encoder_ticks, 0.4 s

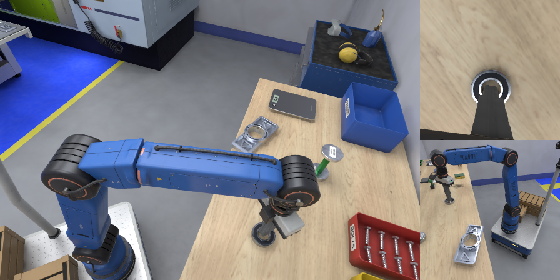R joints 31 8 81 0 91 -31, 795 -388 38, -1 0 -100, 0 -100 0, 0. Camera 492 -544 731, 33 59 -74, 90 -42 6
2401,2141,2967,2045,3086,1692,0

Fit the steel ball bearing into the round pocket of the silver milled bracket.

2402,2141,2980,2044,3072,1692,0
